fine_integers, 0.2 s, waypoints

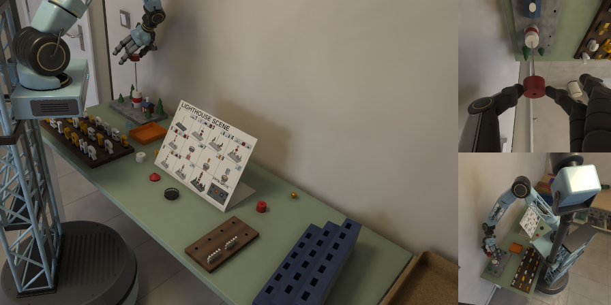R 367 594 308, -33 40 -85, -84 -53 7, 39, tips 0 -33 176, 30 94 176, 0 29 178, -30 95 176. Base. Camera 331 -1312 951, 24 81 -54, 97 -24 8
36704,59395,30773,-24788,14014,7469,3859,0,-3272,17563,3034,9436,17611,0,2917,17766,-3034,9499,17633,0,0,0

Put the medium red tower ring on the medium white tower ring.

36769,59338,29748,-24798,13999,7466,2379,0,-2507,17380,3034,9419,17616,0,1765,17474,-3034,9495,17637,5,3,-2
